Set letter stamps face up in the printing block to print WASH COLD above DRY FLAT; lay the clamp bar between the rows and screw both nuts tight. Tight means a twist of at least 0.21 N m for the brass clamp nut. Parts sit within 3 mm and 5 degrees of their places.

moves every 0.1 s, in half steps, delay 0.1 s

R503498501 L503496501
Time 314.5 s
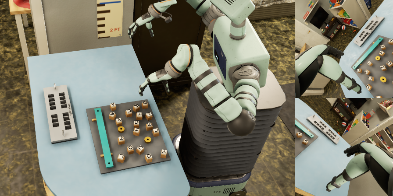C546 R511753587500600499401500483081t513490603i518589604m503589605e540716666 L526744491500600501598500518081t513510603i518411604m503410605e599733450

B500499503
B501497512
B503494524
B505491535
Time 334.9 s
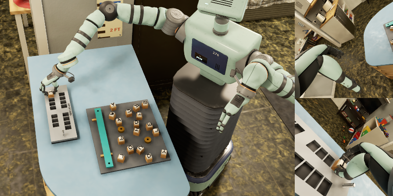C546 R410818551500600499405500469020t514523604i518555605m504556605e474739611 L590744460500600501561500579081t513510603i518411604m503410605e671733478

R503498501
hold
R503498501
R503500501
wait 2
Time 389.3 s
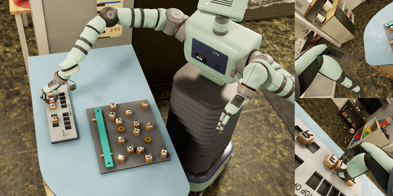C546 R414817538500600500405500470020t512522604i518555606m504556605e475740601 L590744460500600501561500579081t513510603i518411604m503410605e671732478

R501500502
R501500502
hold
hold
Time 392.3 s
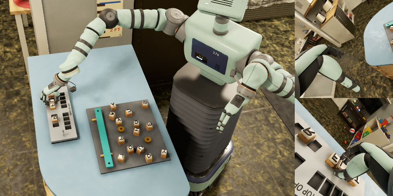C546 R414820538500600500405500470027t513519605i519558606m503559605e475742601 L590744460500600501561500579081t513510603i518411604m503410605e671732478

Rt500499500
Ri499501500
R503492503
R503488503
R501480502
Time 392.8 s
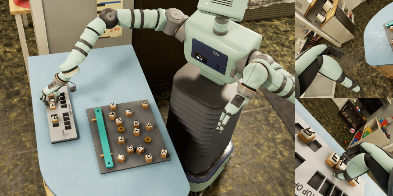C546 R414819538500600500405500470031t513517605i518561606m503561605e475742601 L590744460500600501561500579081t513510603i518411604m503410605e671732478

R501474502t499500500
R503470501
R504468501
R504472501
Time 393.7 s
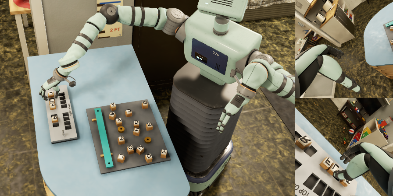C546 R414812538500600500405500470031t512517605i518561606m503561605e475737603 L590744460500600501561500579081t513510603i518411604m503410605e671732478

R514466498
R529456493500502500500
R542454487500504500500t500499500i500502500m500502500
R561466481500508500500
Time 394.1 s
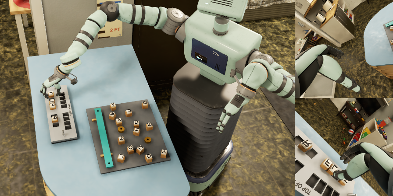C546 R417806537500600500404500471031t512517605i518561606m503561605e476733604 L590744460500600501561500579081t513510603i518411604m503410605e671732478

R577482478499512498500
R583492478499512498500t500499500
R585494477500514500500
R584494475502514499500
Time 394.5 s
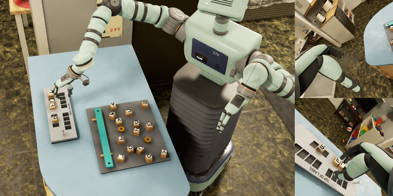C546 R432801532500600499402500478034t512516605i518563606m503562605e478726603 L590744460500600501561500579081t513510603i518411604m503410605e671732478

R584496473501514497500
R583498471499514498500
R581496472500514500500
R579496473500512500500
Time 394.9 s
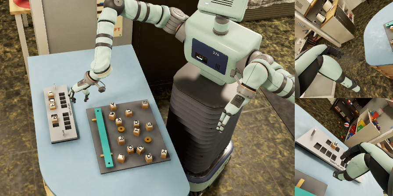C546 R451801526500600499401500489034t512516605i518563606m503563605e481722596 L590744460500600501561500579081t513510603i518411604m503410605e671732478

R582498474502512499500
R584500473501514497500
R584498473499514498500
R584500473500514500500
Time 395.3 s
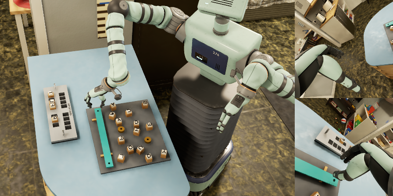C546 R469801519500600499400500499034t512516605i518563606m503563605e487720585 L590744459500600501561500579081t513510603i518411604m503410605e671732478

R584502473500514500500
R583498471500512500500
R582496474499512498500
R582496474499514498500
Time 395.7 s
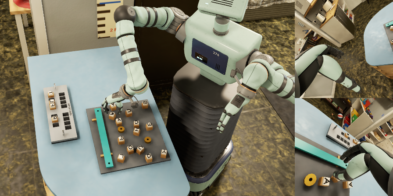C546 R488802513499600499400500510034t512516605i518563606m503563605e495719573 L590744459500600501561500579081t513510603i518411604m503410605e671732478

R580498475502514499500
R575500478500512500500
R564504484499508498500
R546508487499504498500
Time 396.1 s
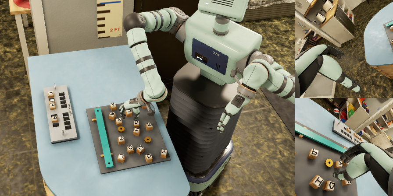C546 R506802507499600499402500520034t512516605i518563606m503563605e505720562 L590744459500600501561500579081t513510603i518411604m503410605e671732478

R529512493
R514508498
hold
hold
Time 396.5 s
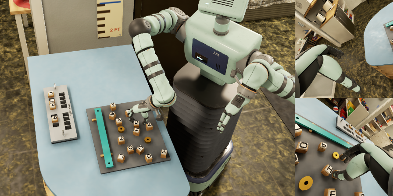C546 R513804504500600499402500522034t512516605i518563606m503563605e509723558 L590744459500600501561500579081t513510603i518411604m503410605e671732478

hold
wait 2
R497498503500502500500
hold
R497498505
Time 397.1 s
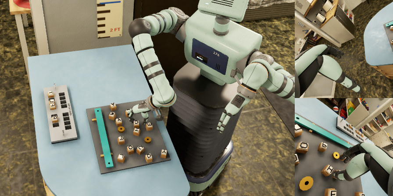C546 R513804504500600499403500523034t512516605i518563606m503563605e509723558 L590744459499600501561500579081t513510603i518411604m503410605e671732478

hold
hold
R501504502
R499512503
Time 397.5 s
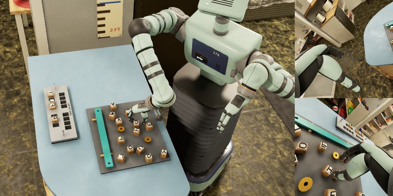C546 R513804504500600499403500523034t512516605i518563606m503563605e509723558 L590744459499600501561500579081t513510603i518411604m503410605e671732478

R499520503
R499526503
R499532504501498502500
R501536504
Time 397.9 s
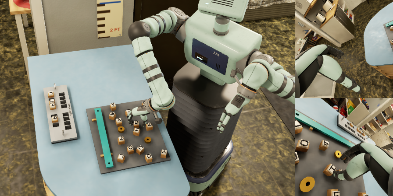C546 R512809504500600499403500523034t512516605i518563606m503563605e509726556 L590744459499600501561500579081t513510603i518411604m503410605e671732478

R501534502
R501528502
R499522503
R499514503
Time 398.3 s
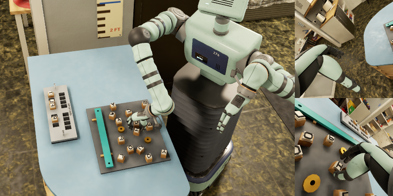C546 R513817504499600500402499522034t512516605i518563606m503563605e509732554 L590744459499600501561500579081t513510603i518411604m503410605e671732478

R501506502
hold
hold
hold
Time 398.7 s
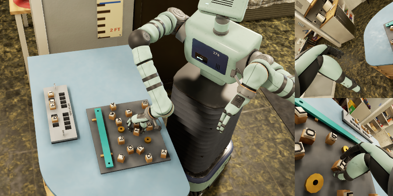C546 R513820504499600500402499522034t512516605i518563606m503563605e510733554 L590744459499600501561500579081t513510603i518411604m503410605e671732478

Rt500505500i500494500m500495500
hold
Rt500505500i500494500m500495500
Rt500505500i500494500m500495500
Rt500504500i500494500m500495500
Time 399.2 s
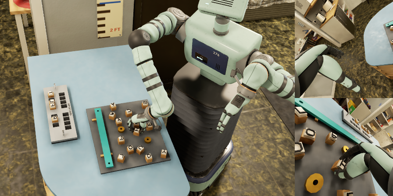C546 R513820504499600500402499522025t512520605i518558606m503558605e509733554 L590744459499600501561500579081t513510603i518411604m503410605e671732478

Rt500501500i500498500m500499500
Rt501508498i500495498m501498499
Rt502517495i499490496m501496498
Rt502522493i499487495m501494497
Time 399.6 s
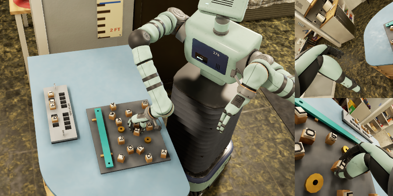C546 R513820504499600500402499522022t513521605i518556606m503556605e509733554 L590744459499600501561500579081t513510603i518411604m503410605e671732478

hold
Ri500486495m500493497
Ri500486496m500493498
hold
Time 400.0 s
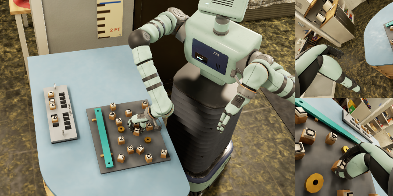C546 R513820504499600500402499522021t513522604i518555605m504556605e509733554 L590744459499600501561500579081t513510603i518411604m503410605e671732478

hold
R499482503
R501464502
R501446504
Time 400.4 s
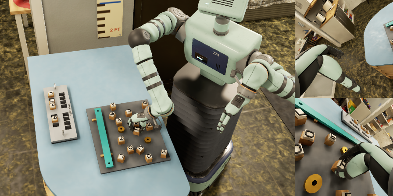C546 R512817504499600500402499522021t512522604i518555605m504556605e509732554 L590744459499600501561500579081t513510603i518411604m503410605e671732478

R495438506
R470450512500494500500
R440468517500488500500
R421484523500486500500
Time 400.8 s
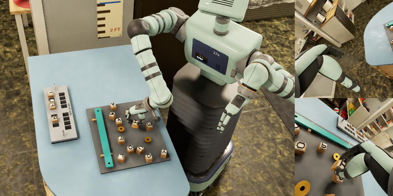C546 R508807505499600499402499519021t512522604i518555605m504556605e508724558 L590744459499600501562500579081t513510603i518411604m503410605e671732478

R414492525500486500500
R415496523500486500500
R417498522500484500500
R418498520500484500500t503521493
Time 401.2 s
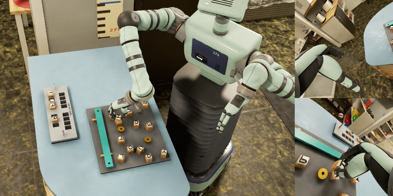C546 R489806510500600499400500507021t512522604i518555605m504556605e498722568 L590744459499600501562500579081t513510603i518411604m503410605e671732478

R418498520500486500500
R419498522498484501500
R417498524498484501500
R416498527500486500500
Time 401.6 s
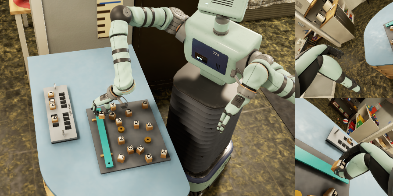C546 R471806514500600499400500495020t513522604i518555606m504556605e489722578 L590744459499600501562500579081t513510603i518411604m503410605e671732478

R416496525500484500500
R417496522498484501500
R417498522499486503500
R417496524499486503500
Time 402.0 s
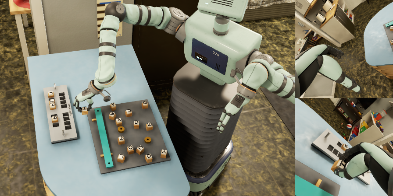C546 R452806519501600499401501483020t513522604i518555606m504556605e483725588 L590744460499600501562500579081t513510603i518411604m503410605e671732478

R422496525498484501500
R429504521498486501500
R440510517500490500500
R466520511500494500500
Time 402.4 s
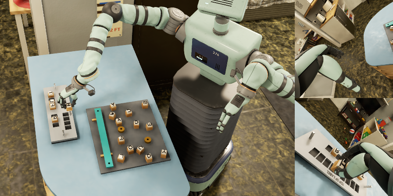C546 R435807523501600499404500473020t513522604i518555606m504556605e479730595 L590744460499600501561500579081t513510603i518411604m503410605e671732478

R491528505
R501522502
R501512502499500503500
R501506502
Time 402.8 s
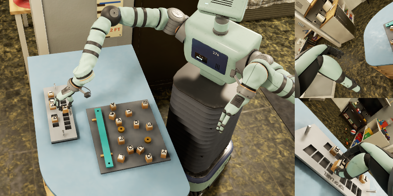C546 R432812524501600500404501471020t513522604i518555606m504556605e478734594 L590744459500600501561500579081t513510603i518411604m503410605e671732478

hold
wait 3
R503496501
R504496501
hold
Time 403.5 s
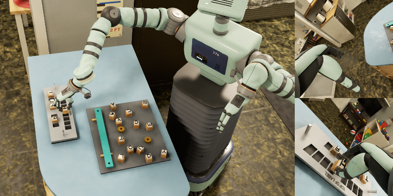C546 R432813524500600499404500471020t513522604i518555606m504556605e478735594 L590744460500600501561500579081t513510603i518411604m503410605e671732478

hold
hold
R501500502
R501504502499498498500
R500508500
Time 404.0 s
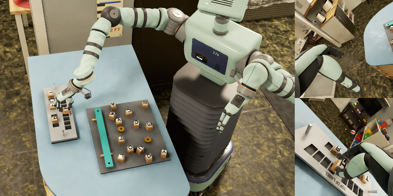C546 R432814524500600499404500470020t513522604i518555606m504556605e478735594 L590744460500600501561500579081t513510603i518411604m503410605e671732478

R498510501
R501508502
R503506501
hold
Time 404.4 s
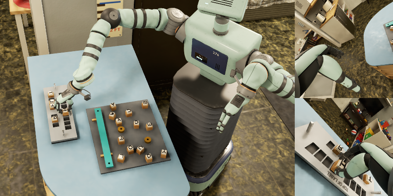C546 R431816523501600499405500470020t513522604i518555606m504556605e478737594 L590744460500600501561500579081t513510603i518411604m503410605e671732478

hold
hold
R499496504t504520493
hold
hold
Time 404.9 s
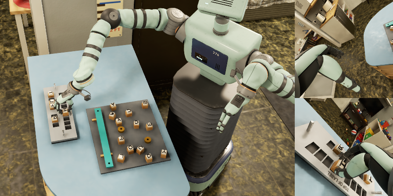C546 R431817524501600499405500470020t514522604i519555606m504556605e478737593 L590744460500600501561500579081t513510603i518411604m503410605e671732478

hold
hold
R501498502
R501500502
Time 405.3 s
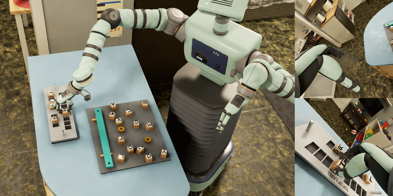C546 R431817524501600499405500470020t515522604i519555606m504555605e478737593 L590744460500600501561500579081t513510603i518411604m503410605e671732478

Rt501520493
R503498501
R503500501
R501500502
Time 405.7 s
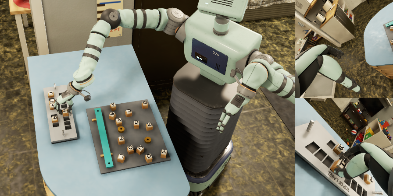C546 R431817523501600499405500470020t514522604i519555606m504555605e478737593 L590744460500600501561500579081t513510603i518411604m503410605e671732478

R501500502
hold
hold
hold
R501498502
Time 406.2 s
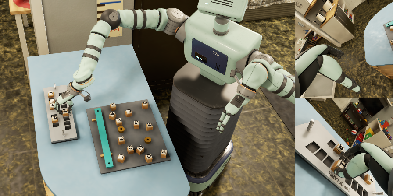C546 R431818523501600499405500470020t514522604i518555606m504555605e478738593 L590744460500600501561500579081t513510603i518411604m503410605e671732478

R501500502
hold
R501500502
hold
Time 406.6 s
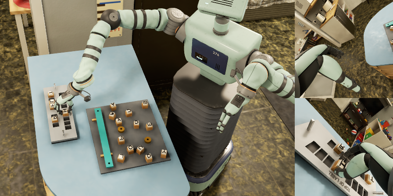C546 R431818523501600499405500470020t514522604i518555606m504555605e478738593 L590744460500600501561500579081t513510603i518411604m503410605e671732478

R501500504
hold
R501500502
hold
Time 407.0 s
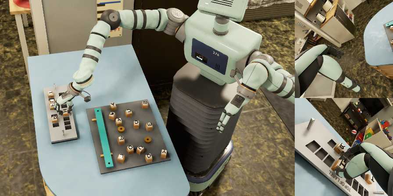C546 R431819524501600499405500470020t514522604i518555606m504555605e478738593 L590744460500600501561500579081t513510603i518411604m503410605e671732478

R503500501
Rt501520494
hold
hold
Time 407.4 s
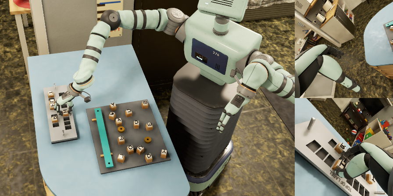C546 R431819523501600499405500470020t514522604i518555606m504555605e478738593 L590744460500600501561500579081t513510603i518411604m503410605e671732478

hold
R501498504
R501500502
R501500502
R501502502
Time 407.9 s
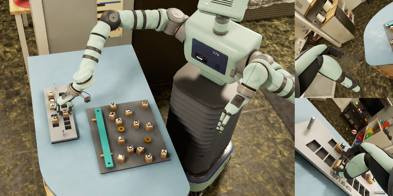C546 R431819523501600499405500470021t513522604i518555606m504555605e478739593 L590744460500600501561500579081t513510603i518411604m503410605e671732478

hold
R501500502
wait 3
R501498502t501511498i499493498m500497499
Rt500499500i500499500m500499500
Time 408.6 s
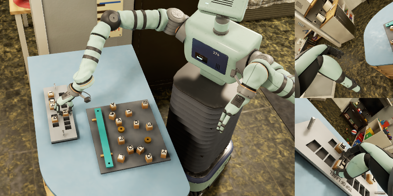C546 R431819523501600499405500470021t513522604i518555606m504555605e478739593 L590744460499600501561500579081t513510603i518411604m503410605e671733478

Ri500501500m500501500
Rt500499500i500502500m500502500
Rt500499500i500503500m500503500
Rt500498500i500503500m500503500
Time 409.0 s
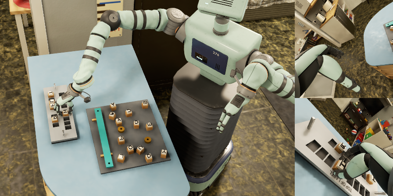C546 R431820523501600499405500470025t513519605i518556606m504557605e478739593 L590744460500600501561500579081t513510603i518411604m503410605e671733478

Rt500497500i500505500m500504500
hold
Rt500499500
Rt500501500
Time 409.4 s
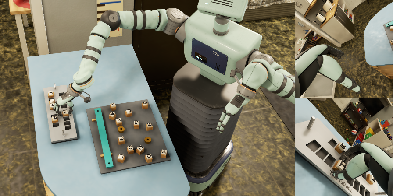C546 R431820523501600499405500470032t513516605i518561606m504561605e478739593 L590744460500600501561500579081t513510603i518411604m503410605e671732478

R503494503
R503490503
R503484503
R501476502
R501470502
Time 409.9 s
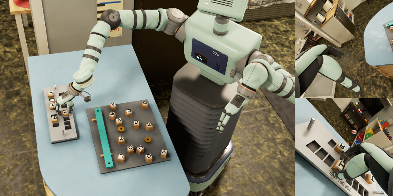C546 R431818524501600499405500470031t513517605i518562606m504561605e478738593 L590744460500600501561500579081t513510603i518411604m503410605e671732478

R501466502
R501472502
hold
hold
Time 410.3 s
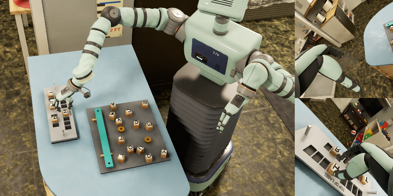C546 R431812524501600499405500470031t513518605i518562606m504561605e478734595 L590744460500600501561500579081t513510603i518411604m503410605e671732478

hold
hold
R507482502
R514466504
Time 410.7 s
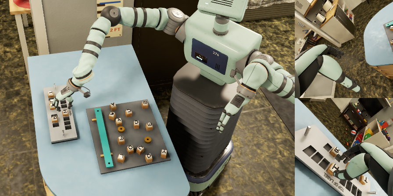C546 R431812523501600499405500470031t513518605i518562606m504561605e478734595 L590744459500600501561500579081t513510603i518411604m503410605e671732478

R528456508
R542452512t500498500i499501500m500502500
R559464515
R575482518
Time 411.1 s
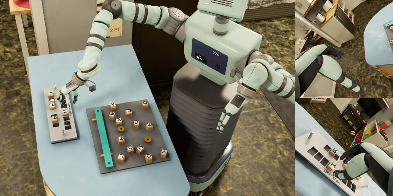C546 R438803525500600499405500470032t513517605i518562606m504562605e479728599 L590744460500600501561500579081t513510603i518411604m503410605e671732478

R583492522502502499500
R585498523
R583500522
R580498521
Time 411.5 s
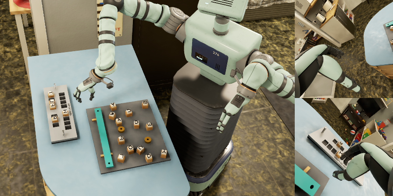C546 R456802529500600499404500471034t513516605i517562606m504563605e480722603 L590744460500600501561500579081t513510603i518411604m503410605e671732478

R581498525502502499500
R582500526
R583500524
R583502524
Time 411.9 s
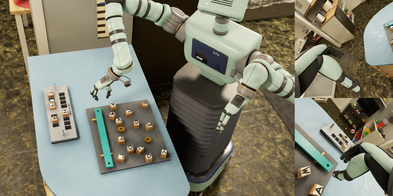C546 R474802534500600499404499471034t513516605i517562606m504563605e481718603 L590744460500600501561500579081t513510603i518411604m503410605e671732478

R584500521500502500500
R584498520
R584498521
R583498524501502497500
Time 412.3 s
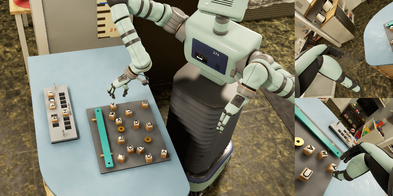C546 R493802539499600499404499472034t513516605i517562606m504563605e484715599 L590744459500600501561500579081t513510603i518411604m503410605e671733478

R585496523e525486452
R584496521
R578500519
R568506516
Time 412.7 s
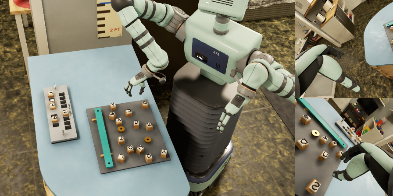C546 R511802543500600499404499473034t513516605i517562606m504563605e489712589 L590744460500600501561500579081t513510603i518411604m503410605e671732478

R550510513
R530514509
R514510506
hold
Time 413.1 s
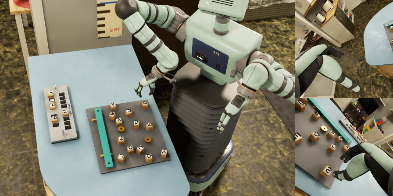C546 R520804545500600499404500473034t513516605i517562606m504563605e494713579 L590744459500600501561500579081t513510603i518411604m503410605e671732478

R499498504500502500500
R499496503
hold
R501498502
